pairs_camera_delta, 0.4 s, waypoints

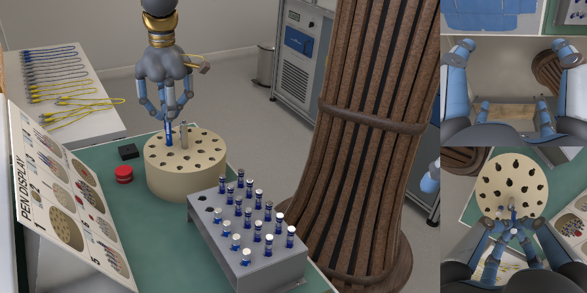R -133 -84 988, -1 83 56, -95 16 -26, 11, tips 0 -15 178, 15 -1 178, 0 16 177, -15 0 178. L 391 69 506, -1 83 56, -95 -19 26, 195, tips 0 110 179, 110 0 179, 0 -110 179, -110 0 179. Camera 1482, 1 -83 -56

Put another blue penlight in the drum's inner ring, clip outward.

R: position x=-1 y=+35 z=+23 rotation rx=+0.0 ry=-0.1 rz=+0.0 grip=-11 thumb thumb_x=+0 thumb_y=+6 thumb_z=-3 index index_x=-11 index_y=+0 index_z=-6 middle middle_x=+0 middle_y=-10 middle_z=-5 ring ring_x=+10 ring_y=-1 ring_z=-5 | L: position x=+0 y=+0 z=+0
